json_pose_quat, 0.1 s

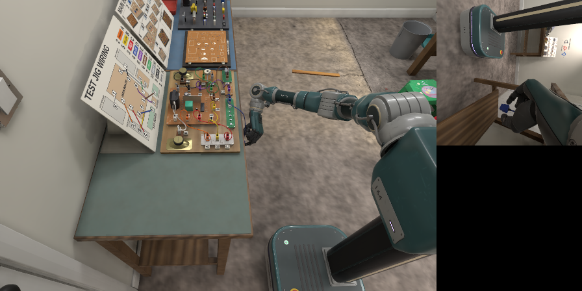R 337 -470 600, 64 31 -70, -50 86 -8, 13, tips 15 27 124, 15 66 125, 6 44 74, -10 40 66, -21 39 60. Base. Camera 484 217 1550, -3 -57 -82, -100 2 1
{"arm": {"position": [0.337, -0.470, 0.600], "rotation": [0.380, -0.254, 0.887, 0.065], "gripper": 0.013, "thumb": [0.015, 0.027, 0.124], "index": [0.015, 0.066, 0.125], "middle": [0.006, 0.044, 0.074], "ring": [-0.010, 0.040, 0.066], "little": [-0.021, 0.039, 0.060]}, "base": [0.000, 0.000, 0.000]}

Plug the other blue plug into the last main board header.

{"arm": {"position": [0.338, -0.470, 0.599], "rotation": [0.379, -0.253, 0.888, 0.066], "index": [0.015, 0.067, 0.125], "middle": [0.006, 0.044, 0.073], "ring": [-0.010, 0.040, 0.065]}}
